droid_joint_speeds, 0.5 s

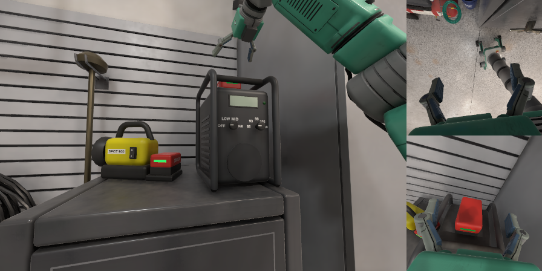R joints 162 25 78 49 -97 -88 -150, 482 -375 981, 90 -28 -32, -30 -95 0, 116. L joints 170 12 19 132 -21 -44 32, 336 227 352, 0 0 -100, 0 -100 0, 116. Torso joints 490. Base. Head -30 -3. Camera 118 -45 672, 87 -50 5, -50 -87 0

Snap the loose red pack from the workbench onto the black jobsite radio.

[0.07, 0.04, -0.02, 0.11, -0.03, 0.05, 0.07, 0.00, 0.00, 0.00, 0.00, 0.00, 0.00, 0.00, 0.00, 0.00, 0.000, 0.000, 0.000, 0.000, 0.00, 0.00]
